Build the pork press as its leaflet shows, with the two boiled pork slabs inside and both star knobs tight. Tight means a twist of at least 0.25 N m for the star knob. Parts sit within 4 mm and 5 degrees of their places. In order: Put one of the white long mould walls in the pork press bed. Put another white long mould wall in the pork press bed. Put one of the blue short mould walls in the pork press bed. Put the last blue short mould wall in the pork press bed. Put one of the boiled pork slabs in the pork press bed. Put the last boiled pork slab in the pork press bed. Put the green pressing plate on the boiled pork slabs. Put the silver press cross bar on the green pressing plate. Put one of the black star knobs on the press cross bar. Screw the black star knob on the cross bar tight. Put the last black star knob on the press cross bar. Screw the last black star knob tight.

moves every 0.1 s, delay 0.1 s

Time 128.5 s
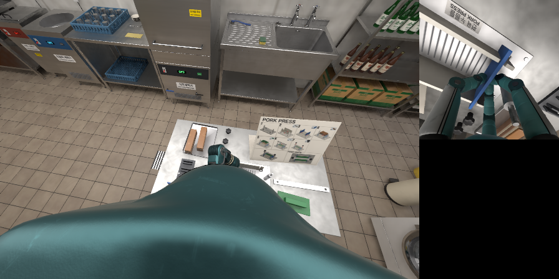C561 R526699309502600500402502517000t500487653i505503651m495503650e502645246

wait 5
Rt500523487i476486480m522487482
Rt500507497i492496495m507496496
Rt500499500i501500500m499500500
Rt500499500m499501500
Rt500499500i501501500m499501500
Rt500499499i501501499m498501499
Rt500495499i507504499m494503500
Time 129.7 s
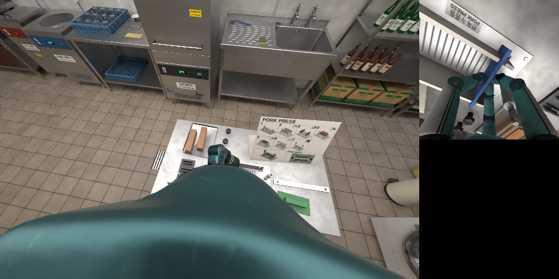C561 R526699309502600500402502517006t500484654i507504652m493504650e502645246

Rt500489499i515509500m487507502
Ri516509500m487508502
Rt500496500i509505501m491505502
hold
Rt500502500
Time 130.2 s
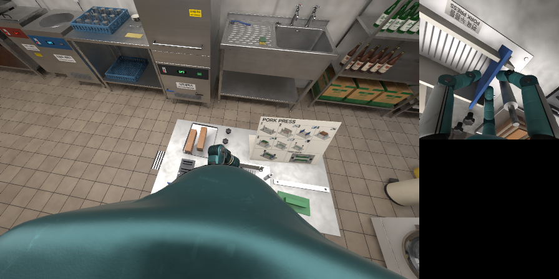C561 R526699309502600500402502517033t500474652i522513652m480512652e502645246

hold
hold
R500492500
R500483499
R500471500
